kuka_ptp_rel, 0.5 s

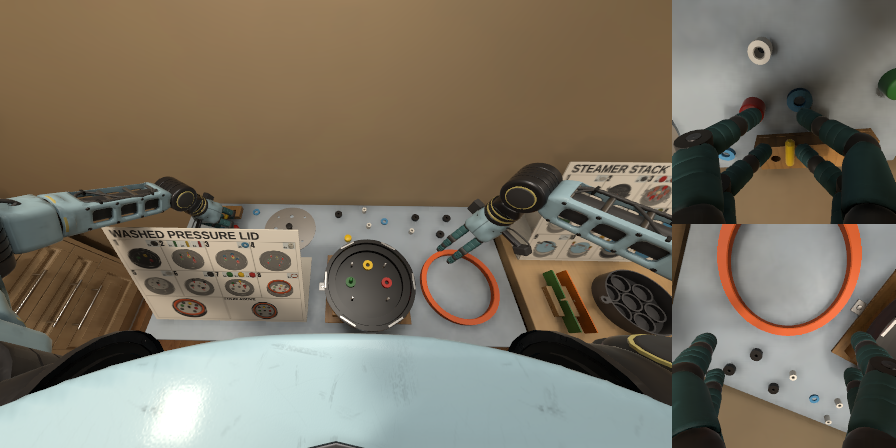R joints 32 82 -51 123 74 -78 -79, 362 -338 154, 0 0 -100, -48 88 0, 112, tips 19 -66 131, 19 66 131, -19 66 131, -19 -66 131. L joints 78 60 -118 83 83 -38 -69, 496 372 36, 23 -5 -97, 14 99 -2, 29, tips 19 18 131, 19 -27 132, -19 -19 131, -19 19 131. Torso joints 858. Base. Head 0 60. Camera 115 -5 681, 50 0 -87, 0 -100 0

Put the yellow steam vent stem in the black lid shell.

R: PTP_REL {A1 -0.29, A2 0.85, A3 -0.04, A4 0.36, A5 0.29, A6 0.77, A7 -0.16}
L: PTP_REL {A1 2.02, A2 2.02, A3 0.33, A4 3.21, A5 -1.36, A6 -2.12, A7 1.18}
L: GRIP(0.0)
L: SET_thumb({thumb_x 0.0, thumb_y -12.9, thumb_z -4.8})
L: SET_index({index_x 0.0, index_y 15.9, index_z -6.0})
L: SET_middle({middle_x 0.0, middle_y 19.2, middle_z -8.0})
L: SET_ring({ring_x 0.0, ring_y -18.7, ring_z -8.0})
